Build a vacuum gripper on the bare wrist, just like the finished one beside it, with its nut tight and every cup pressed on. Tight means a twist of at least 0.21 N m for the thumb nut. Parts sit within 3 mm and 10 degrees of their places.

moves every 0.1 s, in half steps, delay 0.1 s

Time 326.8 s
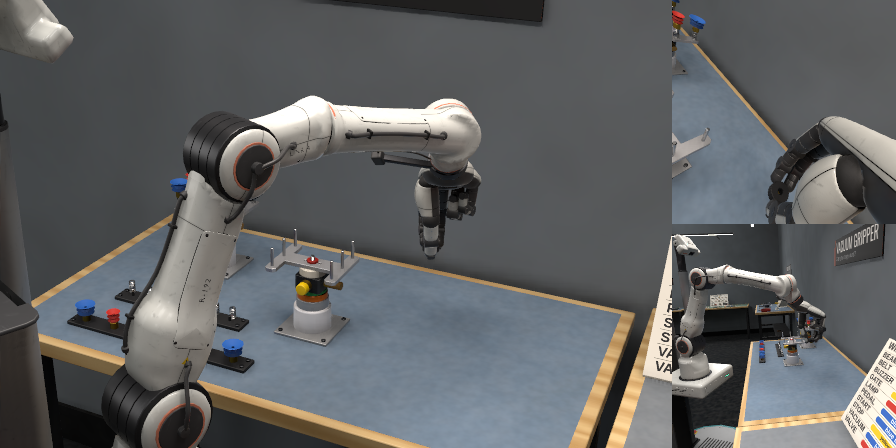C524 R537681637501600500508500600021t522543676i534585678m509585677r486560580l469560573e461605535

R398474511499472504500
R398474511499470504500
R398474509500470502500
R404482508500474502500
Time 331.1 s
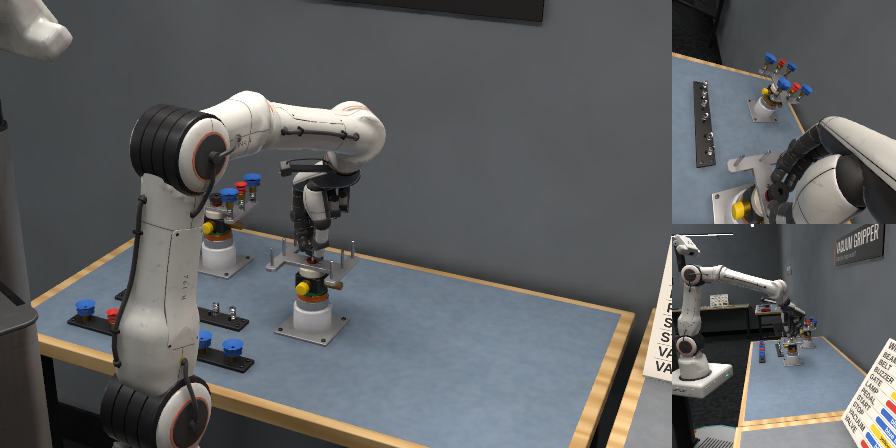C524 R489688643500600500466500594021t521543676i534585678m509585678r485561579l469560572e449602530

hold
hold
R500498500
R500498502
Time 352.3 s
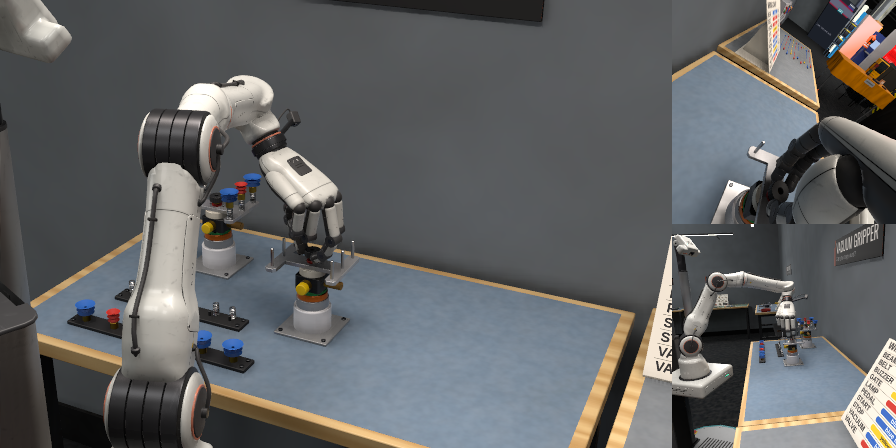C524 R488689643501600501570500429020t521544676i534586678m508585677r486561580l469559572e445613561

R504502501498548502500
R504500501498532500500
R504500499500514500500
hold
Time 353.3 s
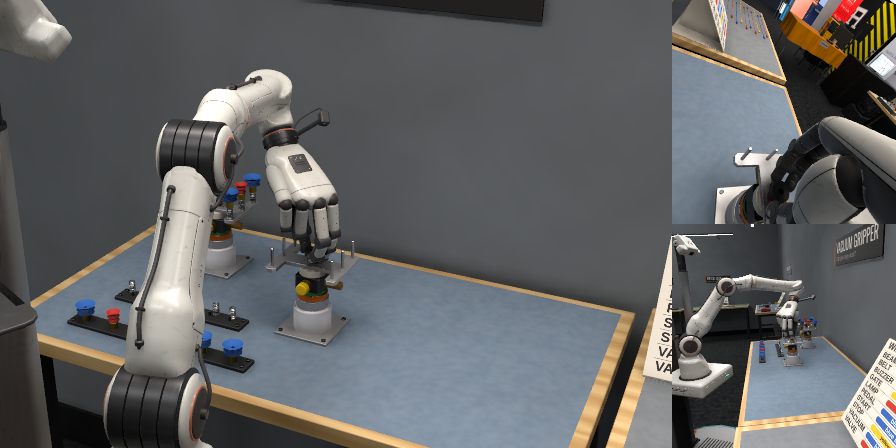C524 R488689643500600500551500414024t520542676i534588678m508587678r486561580l469559572e448618567

Rt501498500i500503500m500502500
Rt501497500i500504500m500504500
Rt501497500
Rt500499500i500503500m500504500r500499502l500499502
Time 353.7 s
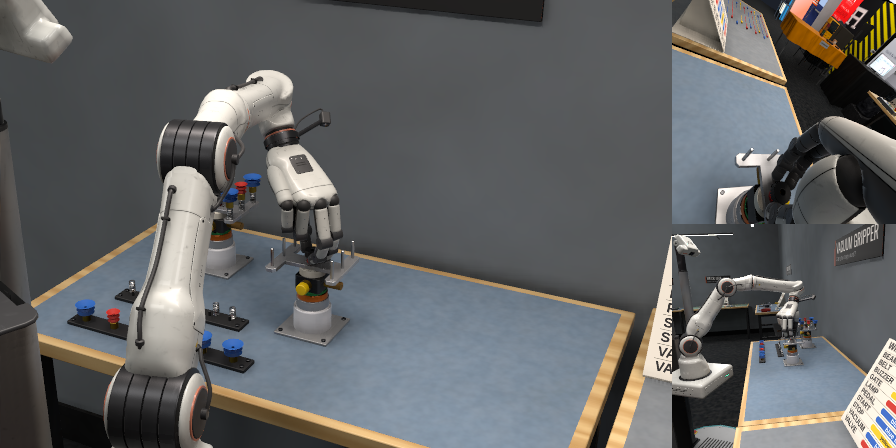C524 R489690643500600500550500414030t521539676i534591678m508591678r486561580l469559572e448618568

Rm501503500r500500505l501497507
R500496498500498500500r500498505l500498505
R499488496500488500500t501500500i500501500r500495506l501497505
R499482496500474500500r500497506l501499506
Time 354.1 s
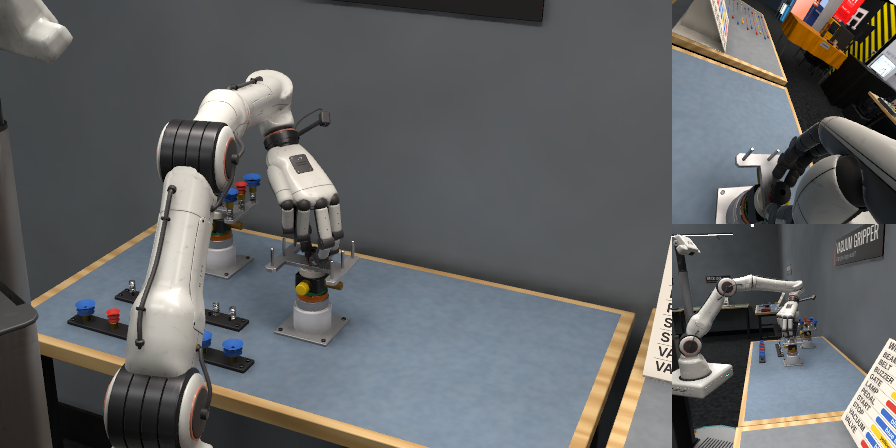C524 R489689643500600500552500415033t521539676i534593678m509594678r486559585l469556577e448618568

R499484496500450500500r500498505
R500494498500428500500l500501504
R500496498502414500500r500500503l500500502
R500496498502406500500
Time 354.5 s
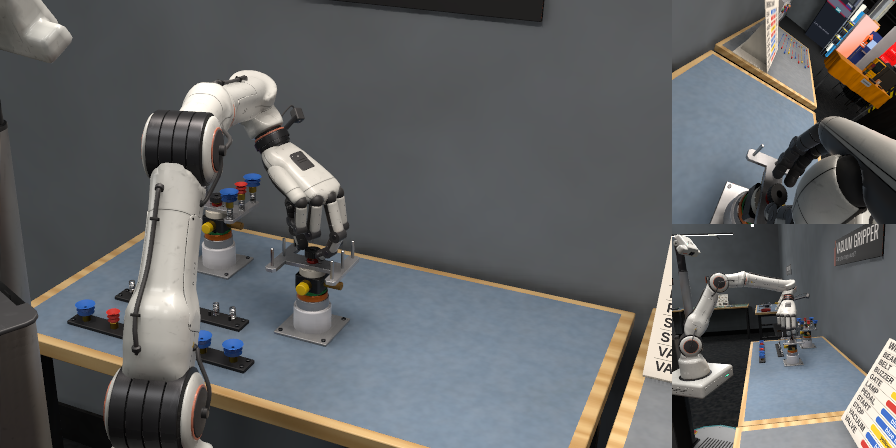C524 R489688643499600499583500444033t522539676i534594678m509594678r486556591l470556583e445612558

R500494498502402500500r500501502
R500496498504402499500
R501496496504404499500
R499496496504404499500r500500501
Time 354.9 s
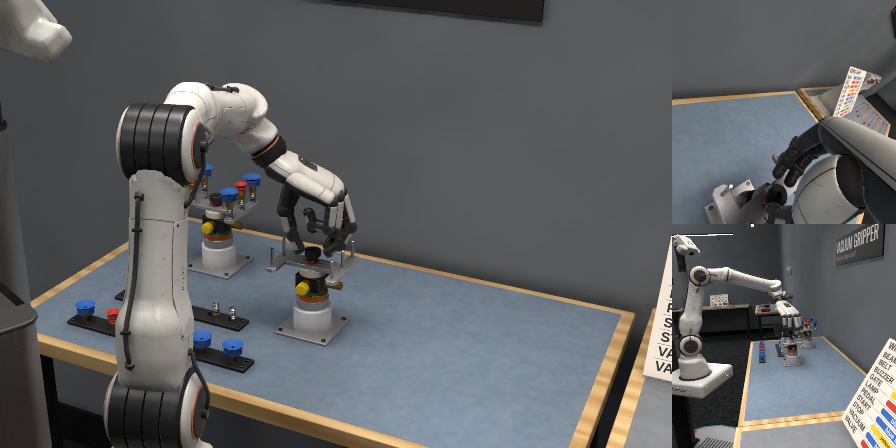C524 R489688643499600498597501524033t522539676i534594678m509594678r486557593l470555584e441602532

R499496496504416499500
R501496496504432501500
R502496498504444501500
R502498498504448501500
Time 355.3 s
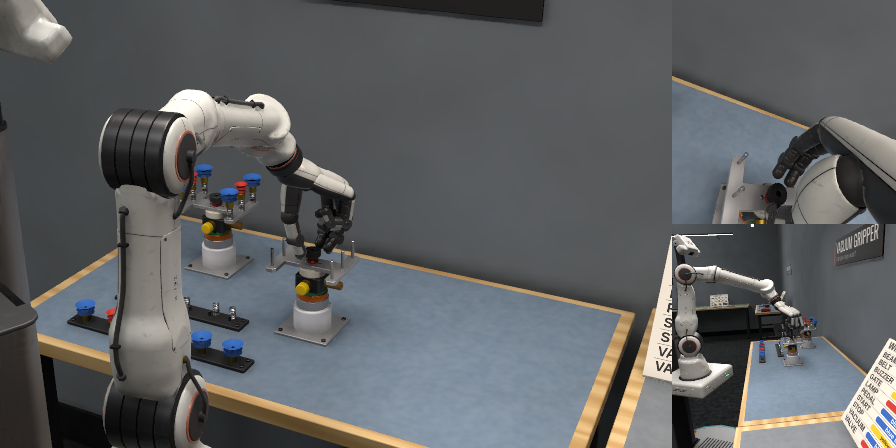C524 R489687643500600498573502568033t522539676i534594678m509594678r486557594l470555584e440600522

R501498496504450501500
R504496497504452501500
R504496497502454502500
R502498498502456502500
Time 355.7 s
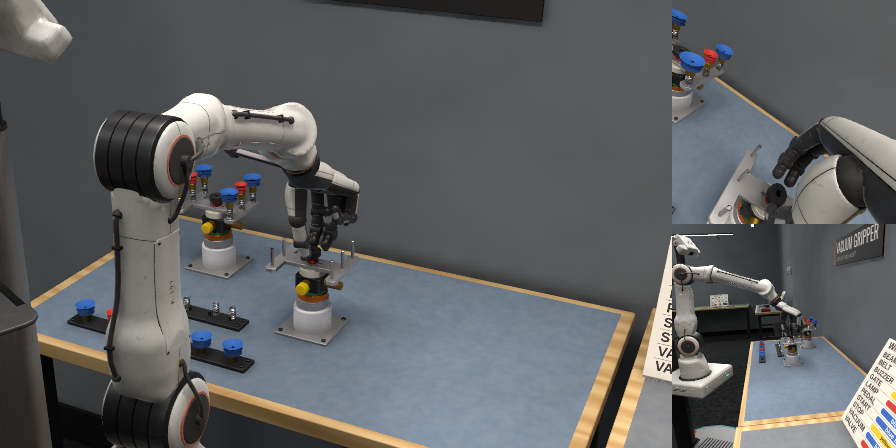C524 R489687643500600499539501592033t522539676i534594678m509594678r486557594l470555584e440600519

R502498498502456502500
R502498498500454502500
R504498497500454502500
R504498497502454502500
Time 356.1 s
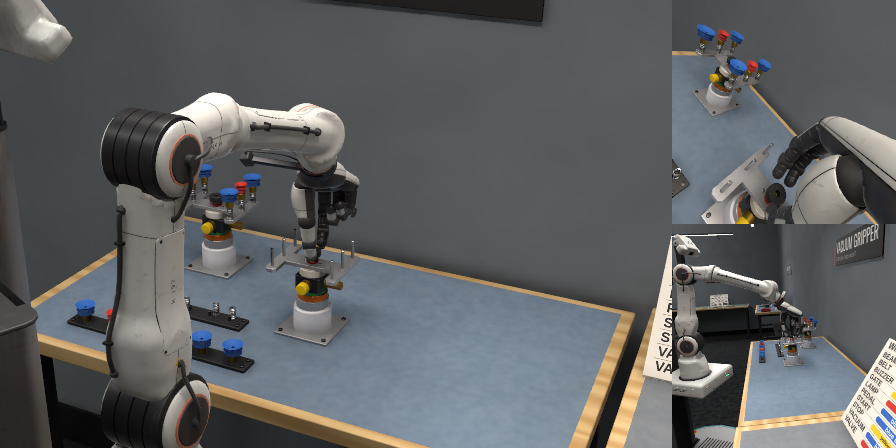C524 R489687643501600499506501600033t522539676i534594678m509594678r486557594l470555584e442600522

R502498498502448502500
R502498498500440502500
R502500500498436502500
R502506500499444504500
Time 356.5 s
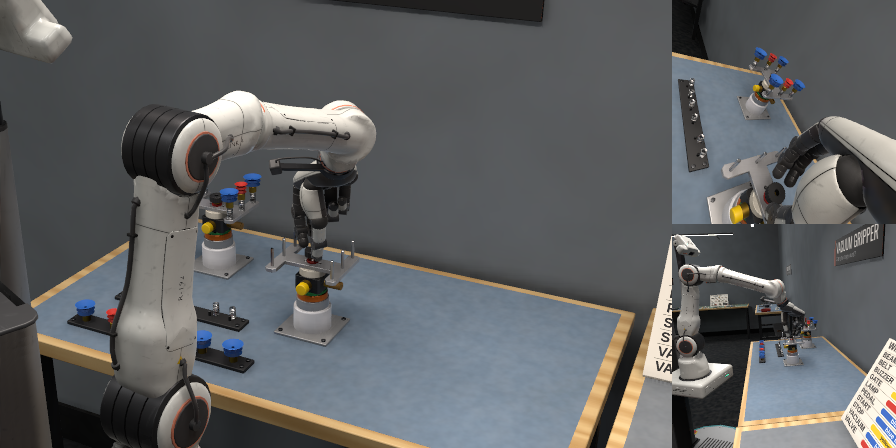C524 R489687643501600500463500593033t522539676i534594678m509594678r486557594l470555584e449602530

R502514498499456504500
R502512498500474502500
R502506498500490502500
hold
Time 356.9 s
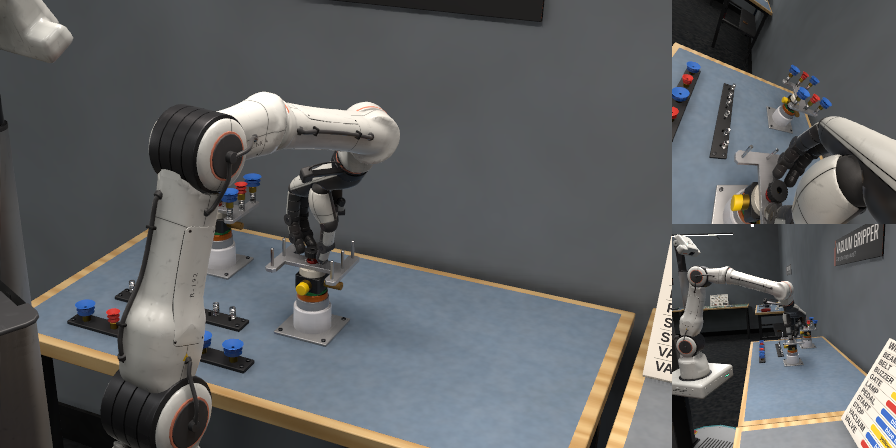C524 R489690643500600500444500583033t522539676i534594678m509594678r486557594l470555584e453604536

hold
hold
Rt500504500i500496500m500496500
R499496496
Rt500504500i500496500m500496500
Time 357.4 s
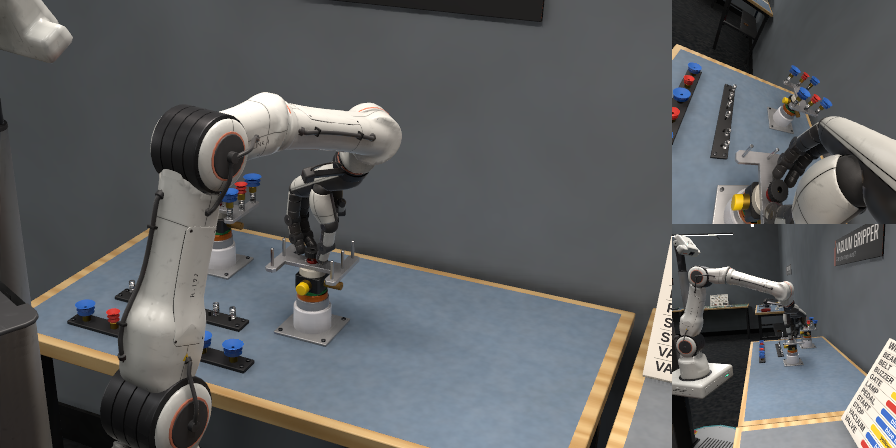C524 R489690643500600500444500583027t522542676i534591678m509591678r486557594l470555584e454604536

Rt500504500i500496500m500496500
Ri500496500m500496500
Rt500499500i500501500m500495500
Rt500501500i500499500m501500500
Rt500507498i499496499m500498499r500500498l500500499
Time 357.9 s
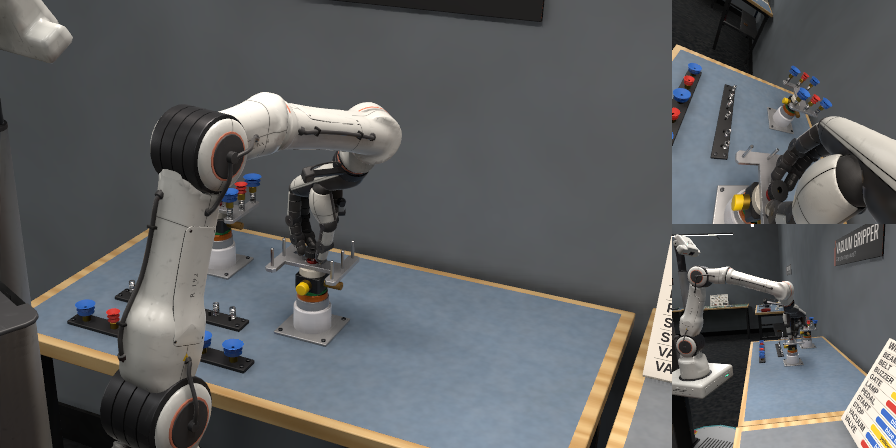C524 R489689643500600500444500583024t522543677i534590678m509587678r486557594l470555584e454604536

R499500496500510500500t501511497i499494498m500497498r500500496l501500496
R499500496500526500500r500500496
R502498498500544500500t501511497m499496498r500500496l501501496
R502498498500560500500t502512497i499494499m499495498r500500496l501501496
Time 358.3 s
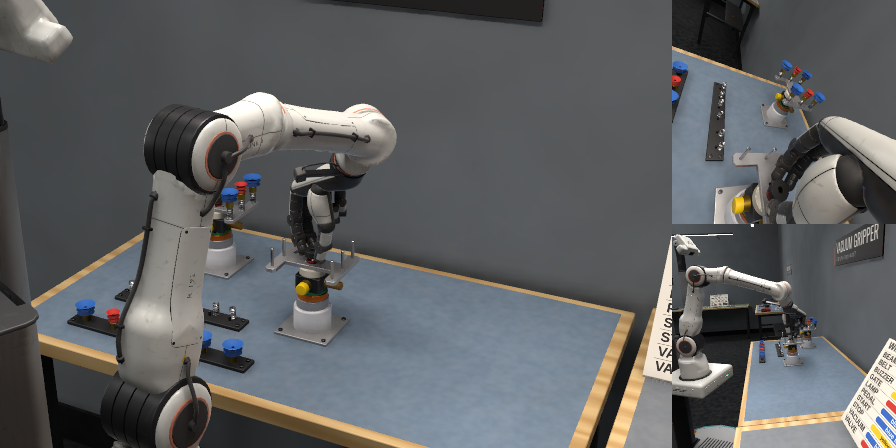C524 R489690643499600500455500590021t521545676i534588678m509586677r486557590l471555581e452603534

R500498498502564498500t502514497i499493499r500500496
R500498498502558498500t502514496m500495498r500501496l500501497
R500498498500554498500t502515496i499493498r500501496l500500497
R500498498500550498500r500501496l500501497
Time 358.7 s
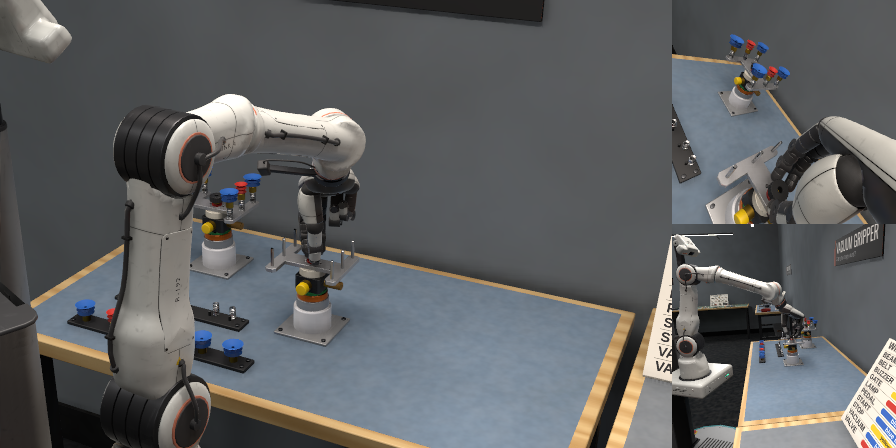C524 R489690643498600499505501600020t521545676i534588678m509586677r486558584l471557576e443600523

R500498498501546496500r499501496l500501497
R500500500501546496500
R500498500500544498500r499502498l499501499
R500498500500542498500
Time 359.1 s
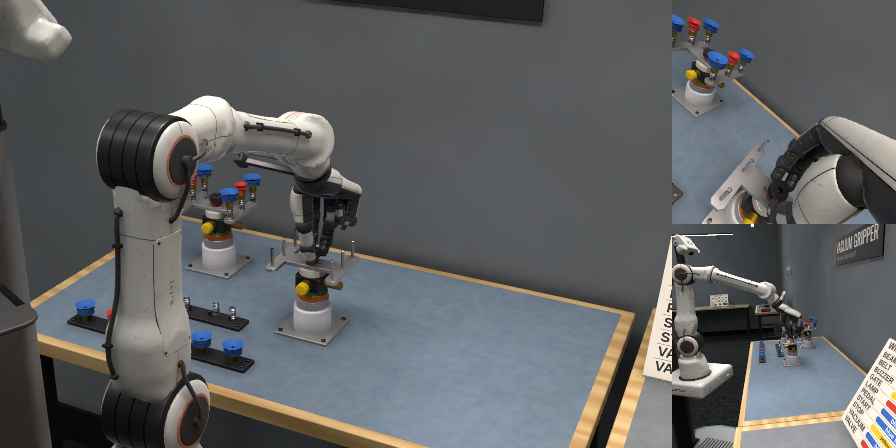C524 R489690643499600500538501592020t521545676i534587678m509586677r486559581l470558573e440600519

R500498500500544498500
R500498500500546498500r500502499l500501500
R500498502500550498500
R500498502498554498500
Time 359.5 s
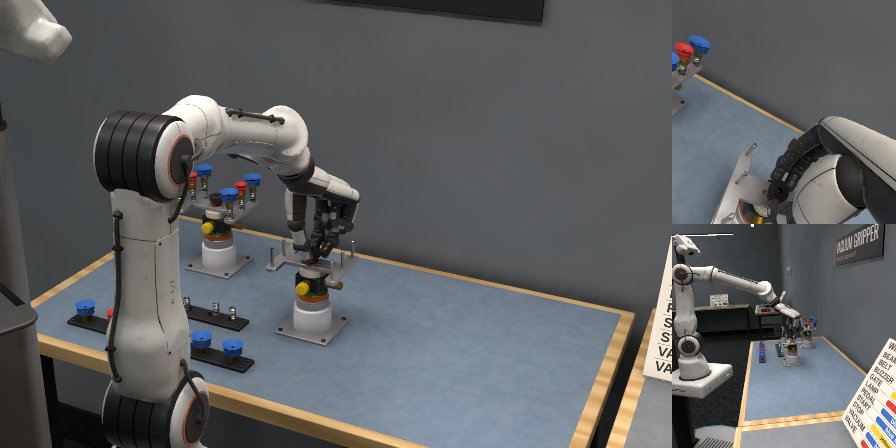C524 R489690643498600501564501577020t520545676i534587678m509586677r486561580l469559572e440600519

R500498502497560496500
R500498502497566496500t505515496
R502498502500570498500
R502498502498572498500
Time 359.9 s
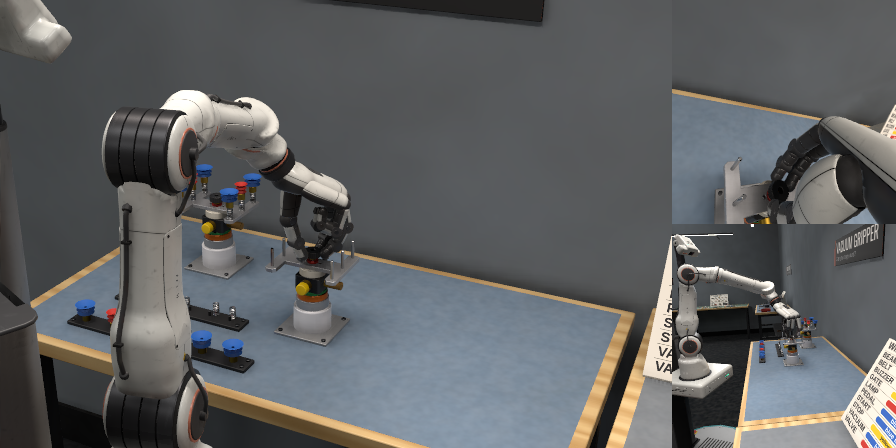C524 R488690643499600501595500533020t520545676i534587678m509586677r486561580l469559572e441601527

R502498502498570498500
R502500502498570498500
R504500501496570501500
R504500501496570501500
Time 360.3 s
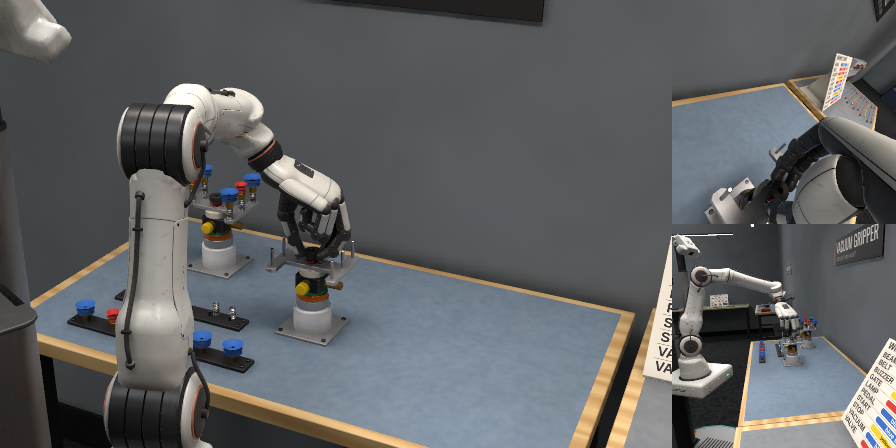C524 R488689643500600501598500480020t521545676i534587678m509585677r486561580l469559572e442604543

R504500501498570500500
R506500499498570500500
R506500501498572500500
R506500501498568500500
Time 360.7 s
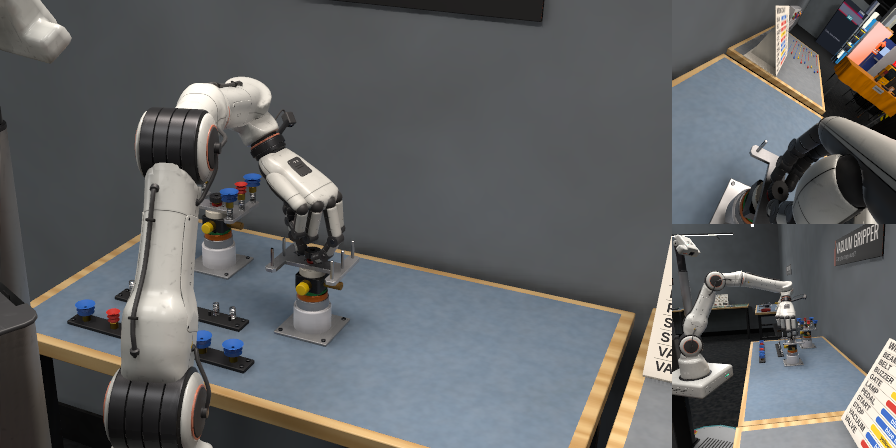C524 R488689643500600501579501438020t520545676i534587678m509585677r486561580l469559572e444610555

R506500501498554502500
R506500501498538502500
R506500501498520500500
Rt506515496i498493498
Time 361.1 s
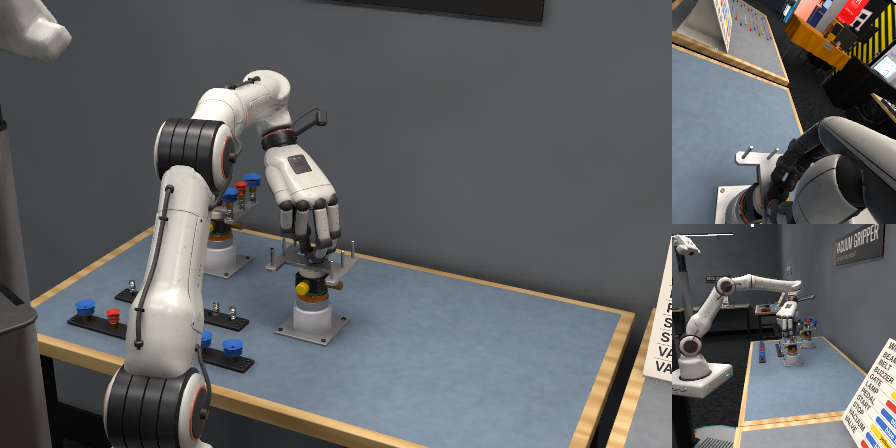C524 R488690643500600500551500414020t520545676i534587678m509586677r486561580l469559572e448618567

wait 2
Rt505511497i499495498m500496499
Rt501503500i500499500m500499500
Rt500499500i500501500m500501500
Rt500499500i500501500m500501500
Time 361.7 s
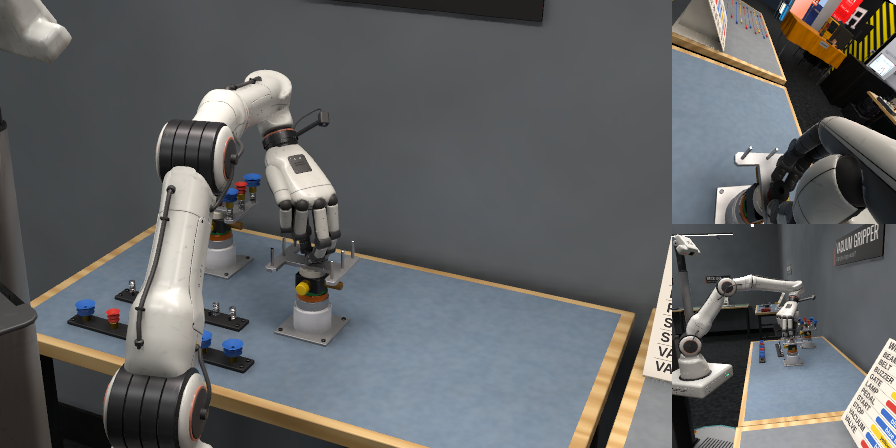C524 R488690643500600500550500414022t519544677i533588678m508587677r486561580l469559572e448618568

Rt501499500i500502500m500502500
Rt501498500i500503500m500502500
Rt501496500i500505500m500505500r500499502l500499502
Rt502496500m500505500r500496505l501497504
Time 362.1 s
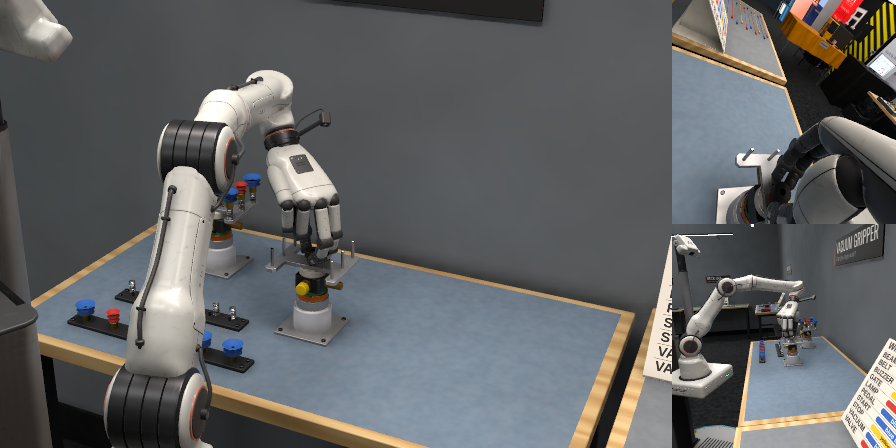C524 R489690643500600500551500414026t519542677i533590678m508589678r486561580l469559572e448618568

R499498496t502498500i500503500r501495506l501497508
Rr500498508l501499505
R499496496500498500500r500500506l501500503
R499488496500488500500r500500503l501500502
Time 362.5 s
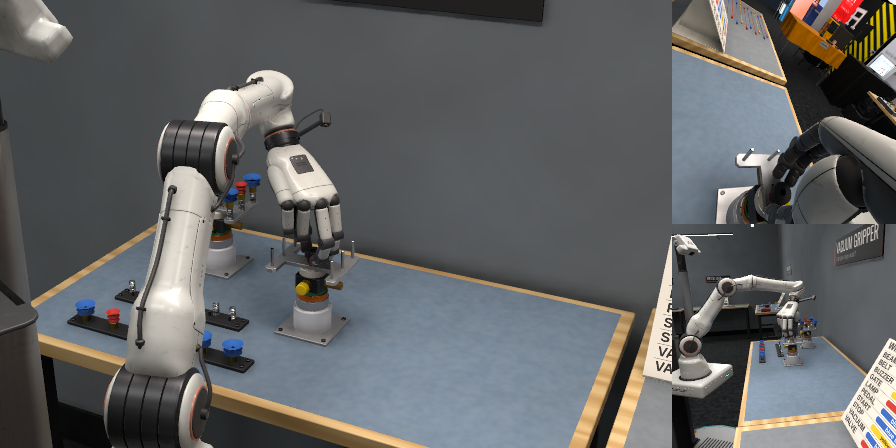C524 R489690643500600500551500414034t521538677i533594678m508594678r486557588l469557580e448618568

R499484496500472500500r500500503l500500502
R499486496500444500500r500500503l500500502
R499492496500420500500l500500503
R499494496502408500500r500500502
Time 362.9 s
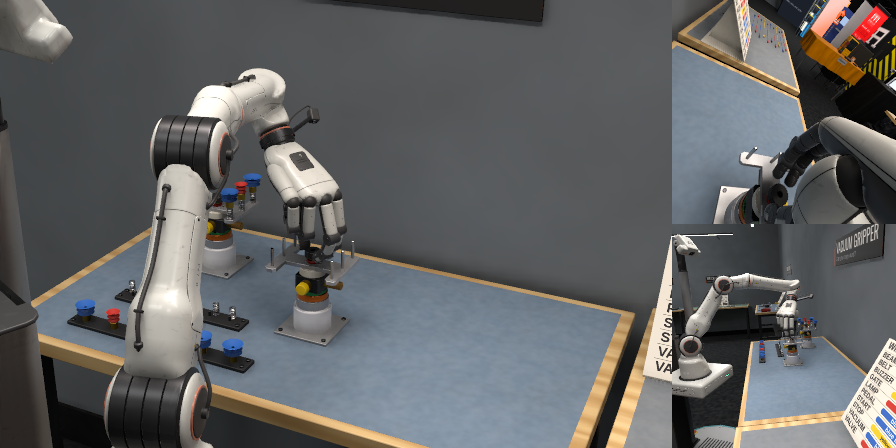C524 R489688643500600499575500434034t521538677i533594678m508594678r486557592l469556582e445611557

R500496498502406500500
R500496498502404500500l501499501
R500496498504402499500m501501501
R499498496504402501500
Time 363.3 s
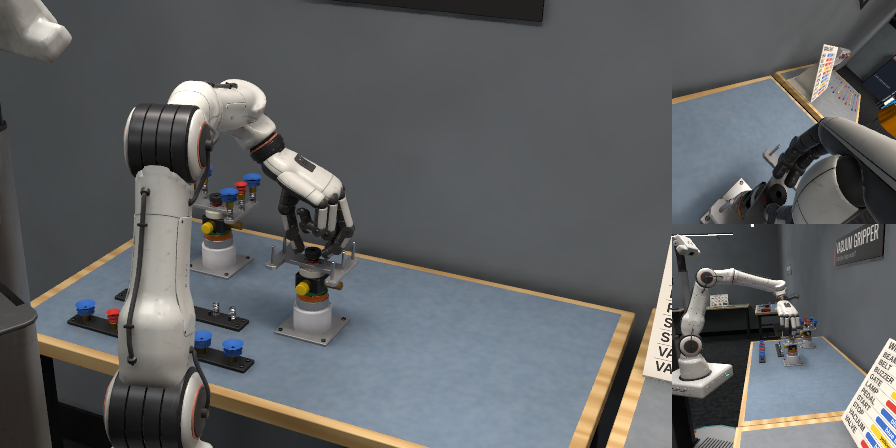C524 R489688643500600498599500490034t521538677i533594678m508593677r486557594l470556584e442604542

R497498496504404501500
R500496498504418499500
R502494498504436499500
R502496498504444501500
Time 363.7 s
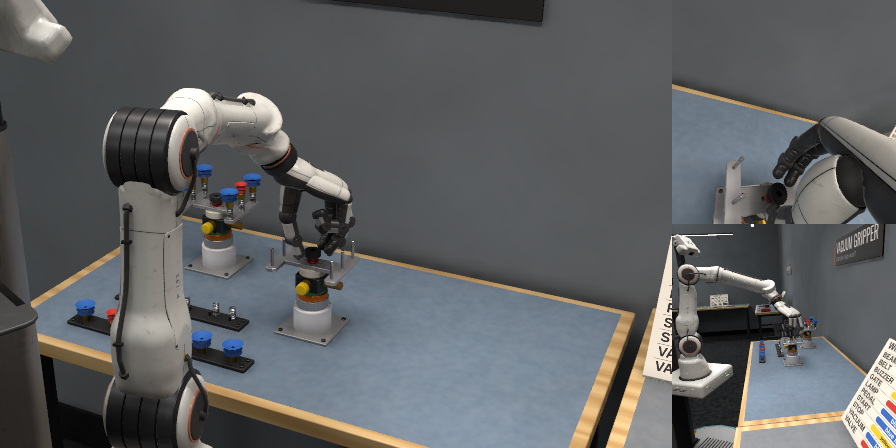C524 R489688643500600498579501561034t521538677i533594678m509594678r486557594l470555585e440600522

R502496498504446501500
R503496495504452501500
R503496495502454502500
R504496497502454502500
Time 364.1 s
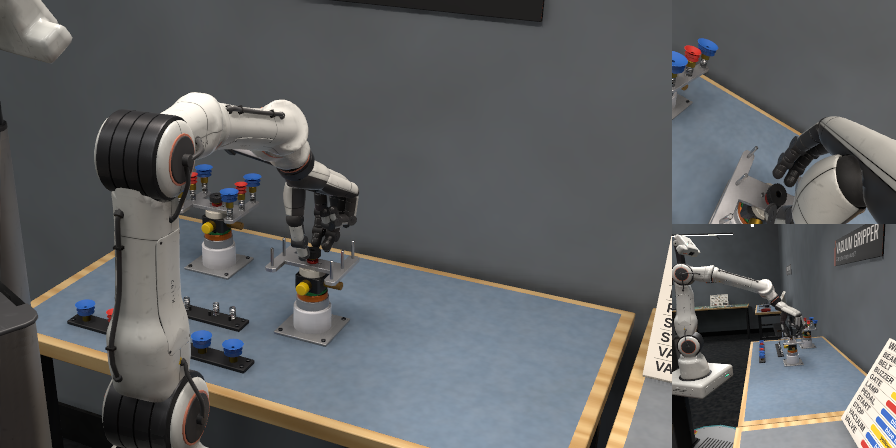C524 R488688643500600499553501585034t521538677i533594678m509594678r486557594l470555585e440600519

R504496499502456502500
R502498498502456502500
R502498498502456502500
R502498498500454502500
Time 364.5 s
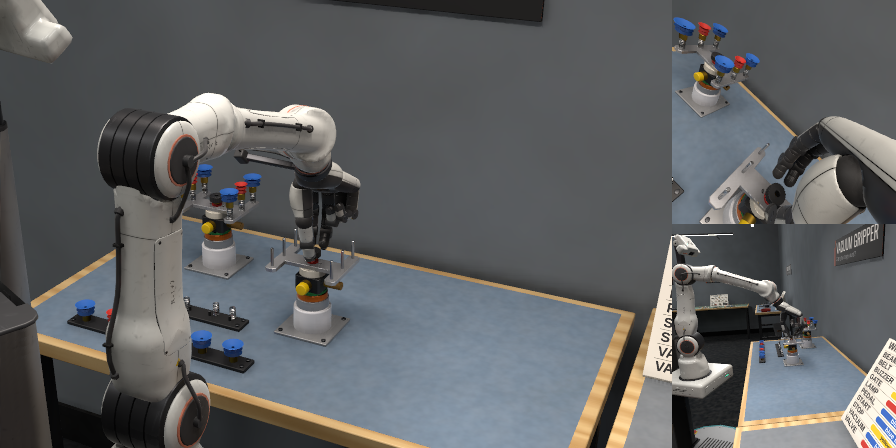C524 R489687643500600499521501598034t521538677i533594678m509594678r486557594l470555585e441600520

R502498500500452502500
R502498500500446502500
R502498498501440504500
R502500498501438504500
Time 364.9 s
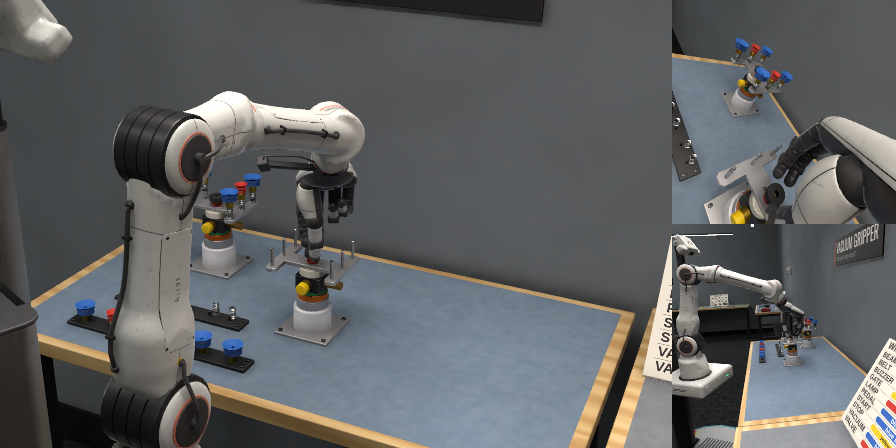C524 R489687643501600499484501599034t521538677i533594678m509594678r486557594l470555585e445601526

R502506500500446502500
R502514500500458502500
R502512498498476502500
R502504498498492502500
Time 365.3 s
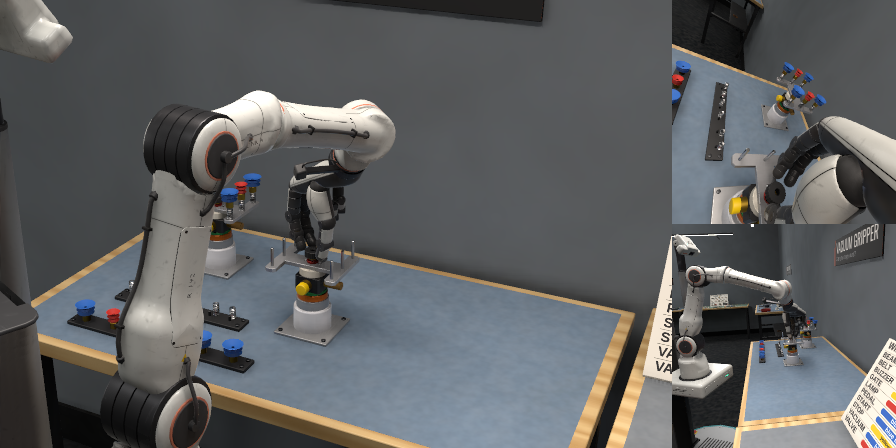C524 R489689644501600501445500583034t521538677i533594678m509594678r486557594l470555585e453604536

hold
hold
Rt500503500i500498500m500497500
Rt500505500i500496500m500494500
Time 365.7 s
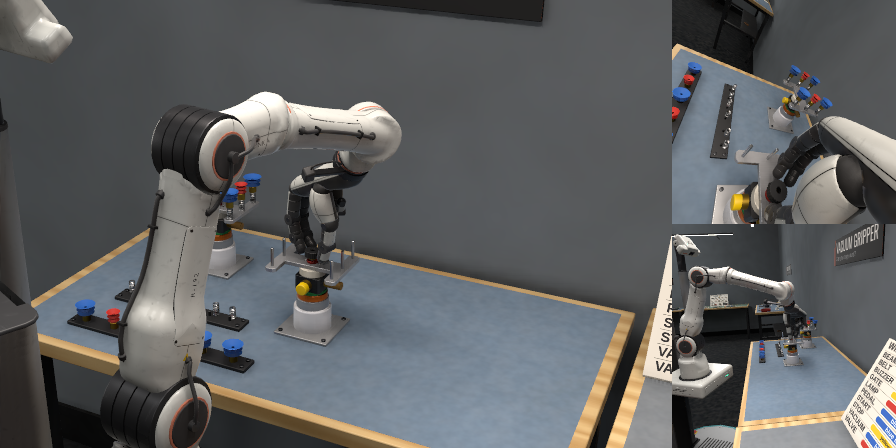C524 R489689644500600500444500583033t521539677i533594678m509594678r486557594l470555585e454604537

Rt500505500i500496500
Rt500505500i500495500m500494500
Rt500499500i500495500m500494500
Ri501500500m500494500
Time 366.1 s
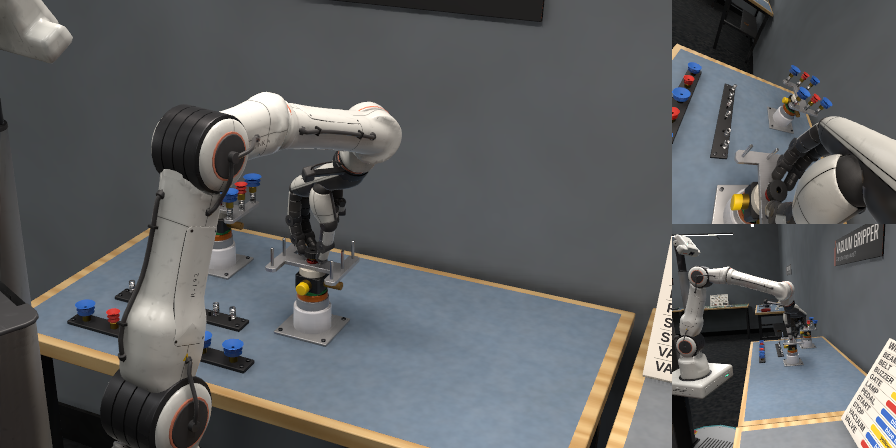C524 R489689644500600500444500583024t521543677i534589678m509587678r486557594l470555585e454604537

Ri500501500m500494500
Rt501508498i499497499m500498498r500500499l500500499
R499500496500502500500t501513497i499494498m499496497r500500496l500500496
R499500496500514500500t501511498i499494499l501500496
R499498496500528500500t501511498m500495498r500500496l501501496
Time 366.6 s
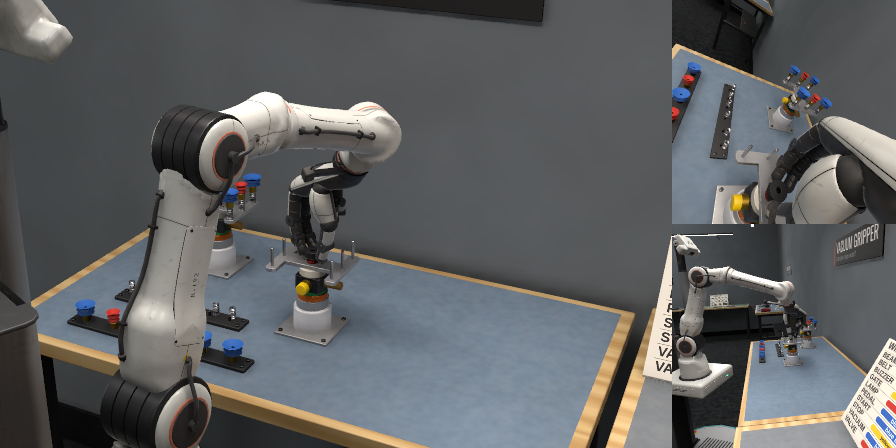C524 R489690644500600500445500584021t521543676i534588678m509584678r486557591l470555582e453604536

R499498496500546500500t502512497i499494499m500495498r500500496l501501496
R499500496500562500500t502514497i499493498m500494498r500500496
R497500496502564498500t503515496i499492498r500501496l500500497
R497500496502558498500r500501496l500501497
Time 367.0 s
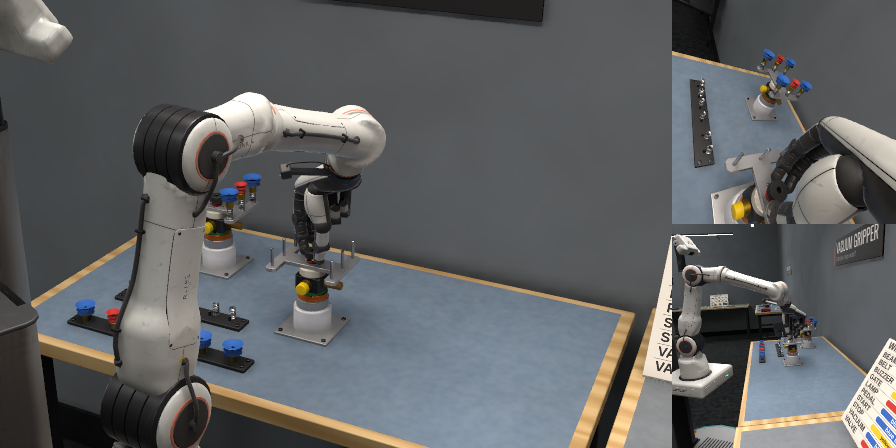C524 R489690643499600499474501597020t520544677i534588678m509583678r486557587l471556578e448602529

R498500498502554498500r500501496l500501497
R498498498502550498500t504515496r499501496l500501497
R498498498502546498500
R498500498500544498500t505515496r499502498l499501499
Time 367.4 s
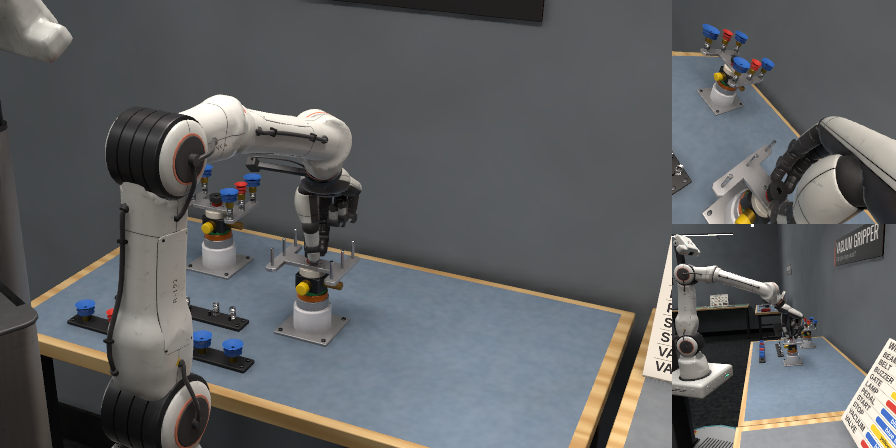C524 R489690643499600500520500598019t519544676i534587678m509583678r486558581l470558574e441600520

R498500498500544498500
R498500498500544498500
R496500501500544498500r500502499l500501499
R496500501500548498500
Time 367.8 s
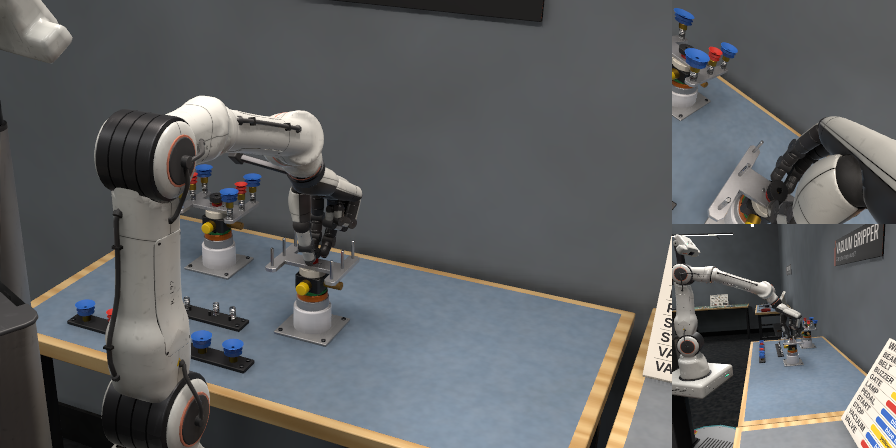C524 R489690643499600500551501586019t520544676i534587678m509583678r486560580l469559573e440600519

R496500501500550498500
R498500502498554498500
R498498502498562498500
R500498502500568498500t506516496i498492497m500495498
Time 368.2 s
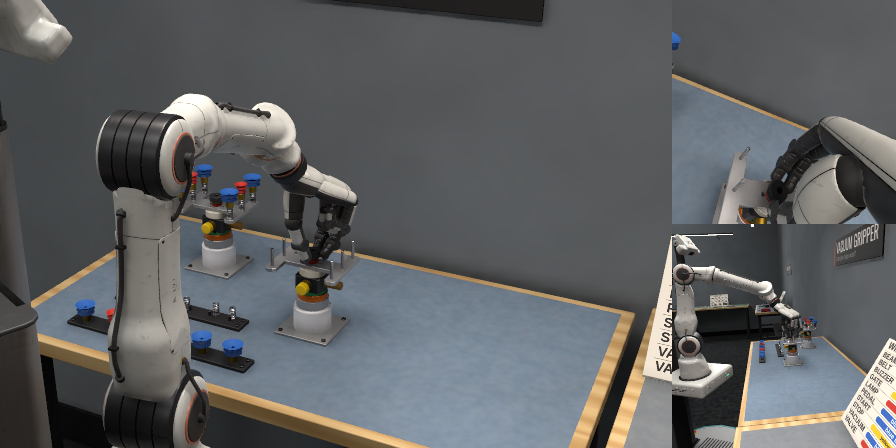C524 R489690643499600500580501559019t519544676i534587678m509583678r486561579l469559572e440600523

R500500502500570498500
R501498504498570498500
R501498504498572500500
R501498504498572500500
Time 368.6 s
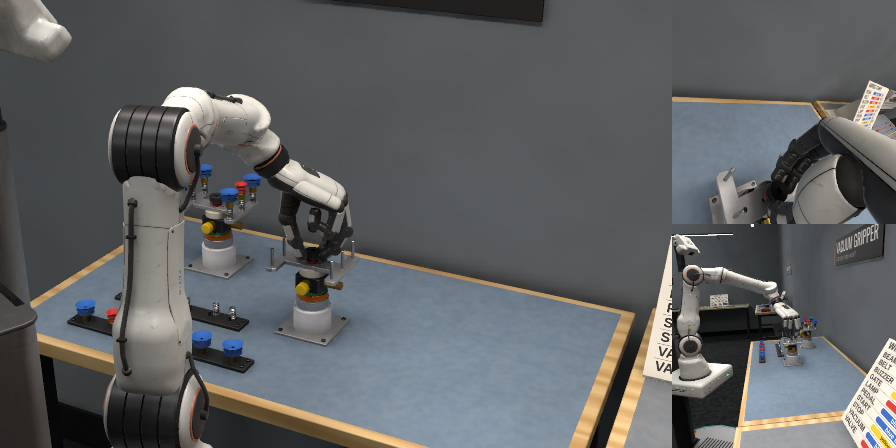C524 R489690642500600501599500511019t519544677i533586678m509583678r486561579l469559572e441602536

R501498506498570498500
R501498506498570498500
R503498504498570500500
R503500504498570500500t508516496
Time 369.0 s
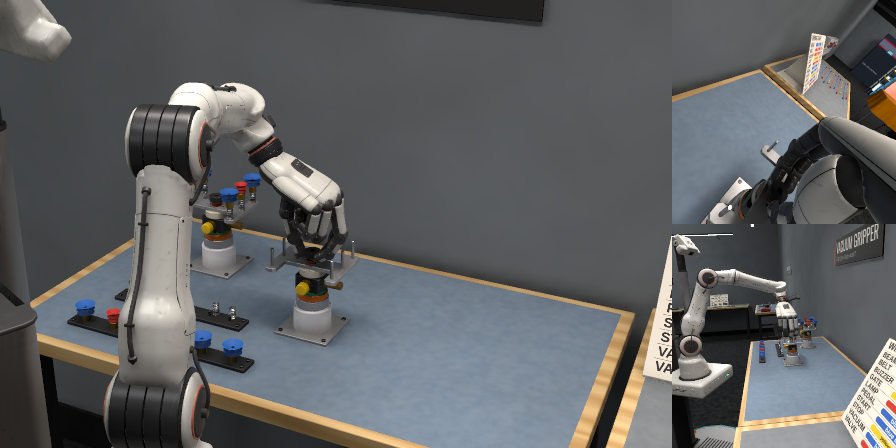C524 R488690642500600501593500464019t519544677i533587678m509583678r486561579l469559572e443607548

R505500505500570500500
R505500505500564500500
R505500505500550500500t503515496i499493498m500494497
R505500505500534502500
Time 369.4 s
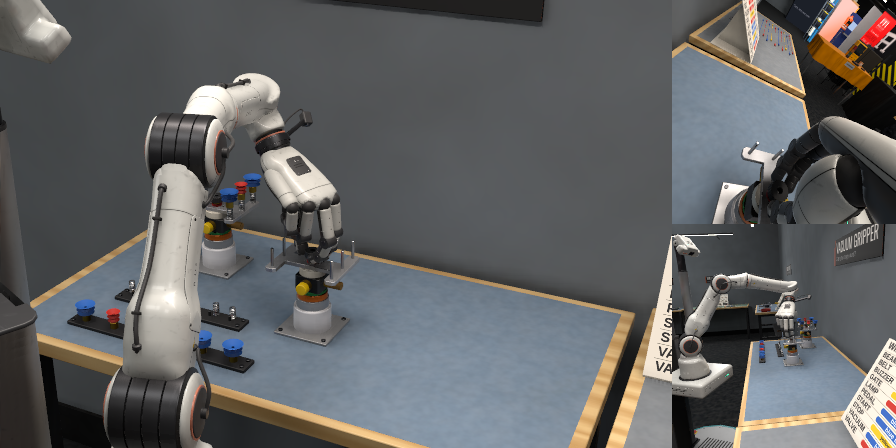C524 R488690643501600501560500420019t520545676i534588678m509584678r486561579l469559572e447616565

R505500503500516502500
hold
R504498501500500500500
Rt507513497m500491497
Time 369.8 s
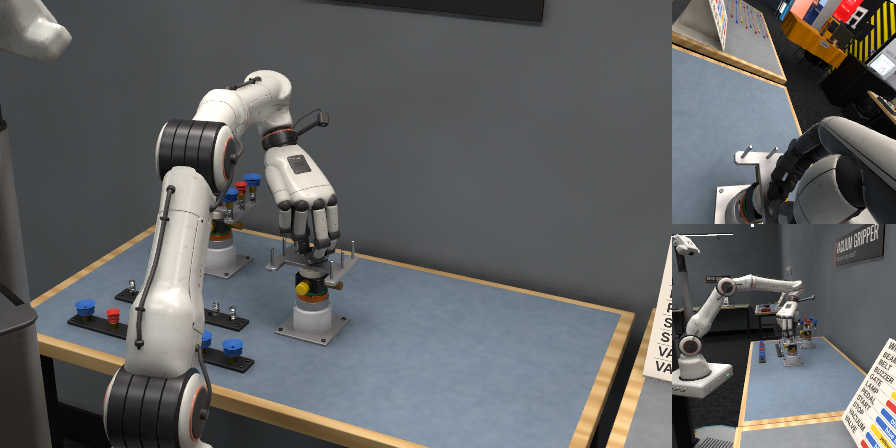C524 R488690643500600500551500414019t517546676i534588678m509585678r486561579l469559572e448618567

hold
Rt504508498i499495499m500495498
Rt500502500i500499500m500499500
Rt499499500i500501500m500501500
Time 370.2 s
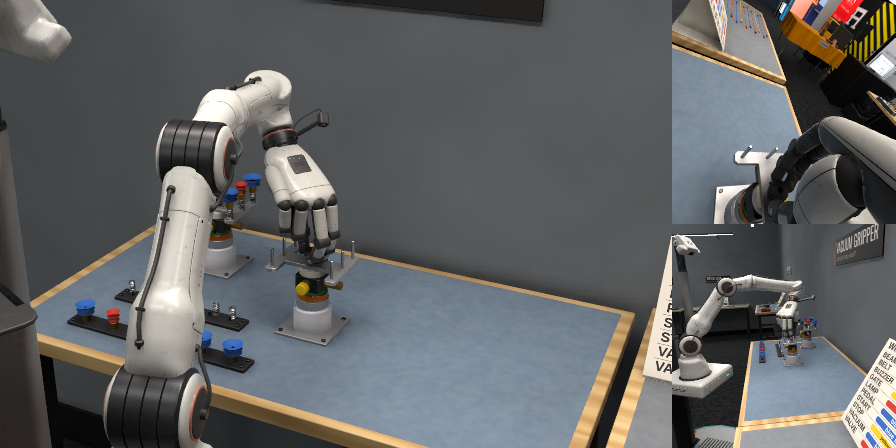C524 R488690643500600500551500414020t518545676i534588678m509585678r486561579l469559572e448618568

Rt500499500i500501500m500502500
R504500501t501498500i500502500
Rt501498500i500503500m500502500
Rt502494500i500506500m500508500r500498503l501498503
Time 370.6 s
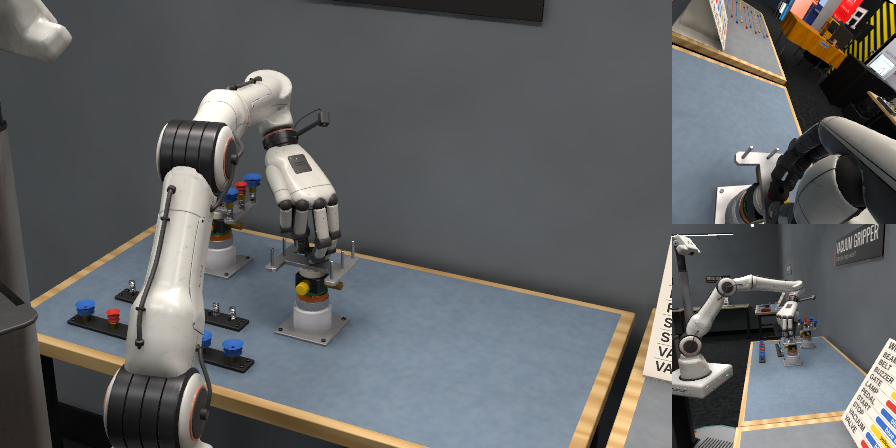C524 R488690643500600500550500414025t517543676i534590678m509588678r486561579l469559572e448618568

Rt503496500i500503500m500508499r500499505l500498505
Rm500507499r500495507l501497508
Rt502500500m500501500r500498508l501498507
R499494496500496500500m500499500r500500505l501500504
